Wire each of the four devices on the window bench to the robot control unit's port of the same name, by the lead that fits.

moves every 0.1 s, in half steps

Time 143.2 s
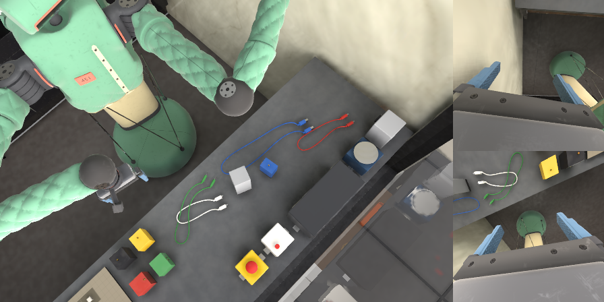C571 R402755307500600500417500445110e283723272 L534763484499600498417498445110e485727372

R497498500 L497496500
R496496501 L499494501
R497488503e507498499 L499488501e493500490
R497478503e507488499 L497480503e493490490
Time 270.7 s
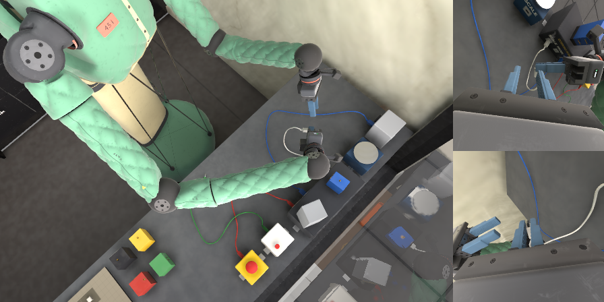C571 R554801369511558581492581442010e422773307 L556788381518584449466457416034e460807475

R531498505527536493500 L497500497
R526498505521530493500 L490518479
R518496504517522494500 L484536459
R509496503510512496500 L488542458
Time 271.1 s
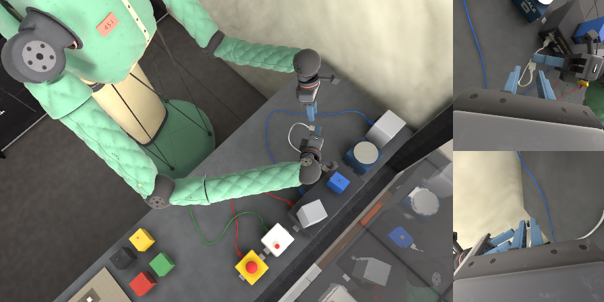C571 R560801370531544584485590459010e416780312 L554792377518584449466457416034e459807474

L497540466
L503536477
L504530484
R499496504 L503516491
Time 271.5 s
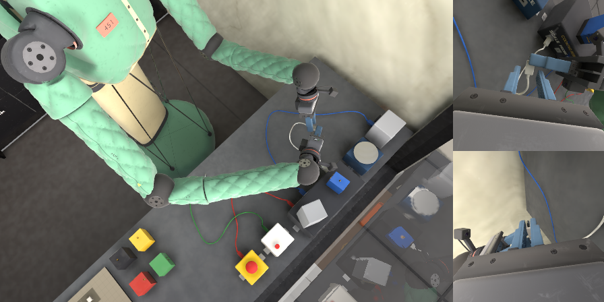C571 R560801370533542584485591461010e415781312 L554801371518584449466457416034e457807472

hold
hold
hold
L499498501499500501466
hold
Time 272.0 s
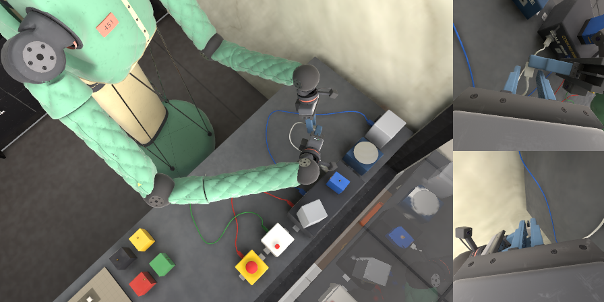C571 R560801370533542584485591461010e415781312 L555801370518584449467456417034e457807471

hold
hold
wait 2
R499496501500500500523
hold
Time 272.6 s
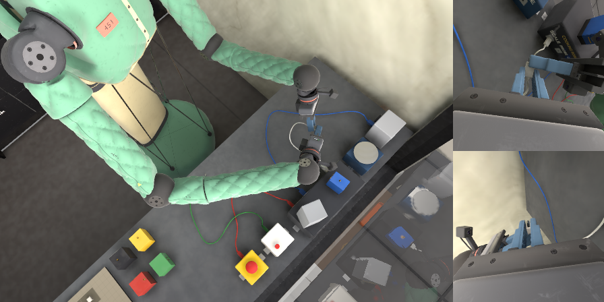C571 R560801370533542584485591461010e415781312 L555801370517584449467456417016e457807471

hold
hold
hold
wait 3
R493492490
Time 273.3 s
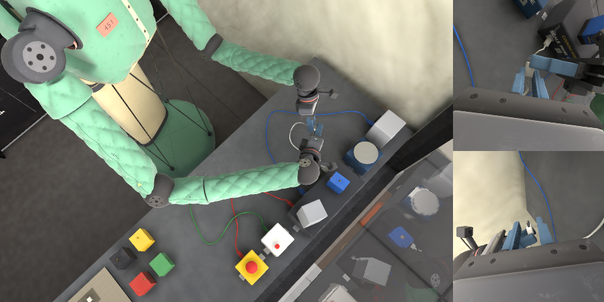C571 R560800370533542585485591461033e415781312 L555801370517584449467456417016e457807471

R484480468
R475472451493508501500
R470470448480522503500
R467474457468532505500 L510500501506504497500
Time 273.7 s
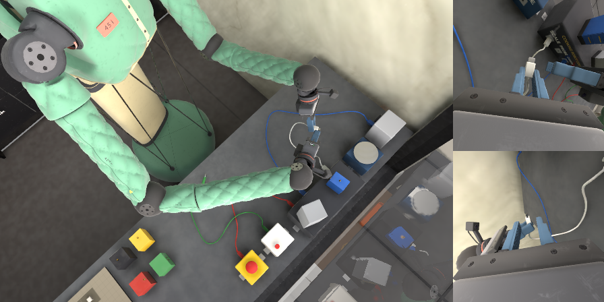C571 R555796360541550576479587454033e409779305 L555802370517584449466456417016e456807471

R469478469462534505500 L528504500511512494500
R474482480462534505500 L551514499518522490500
R479486485463532503500 L569528498525530486500
R481488487468528505500 L581540501531534483500
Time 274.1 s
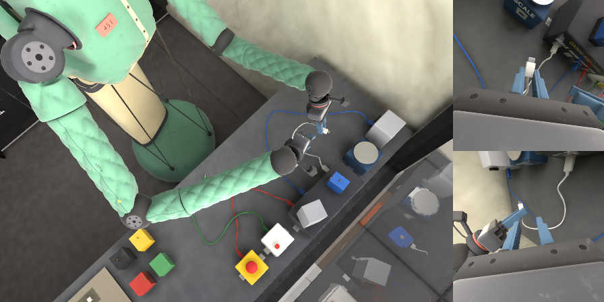C571 R550793355554569549464571440033e401774294 L566806369517590459449473418016e469802473

R483490489473522505500 L579550499531536480500
R489490494484514502500 L571558496527534478500
R491492497 L565566491522530480500
R494496500497502500500 L551560485514520486500
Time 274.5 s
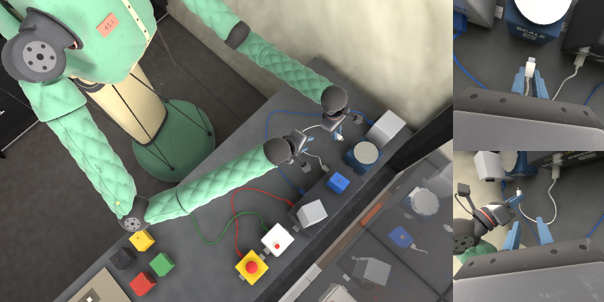C571 R548792353557573537458565437033e399773292 L581819367521594472429495429016e484794474

L537548483506510491500
L520528486501504496500
R500496503
L499500499
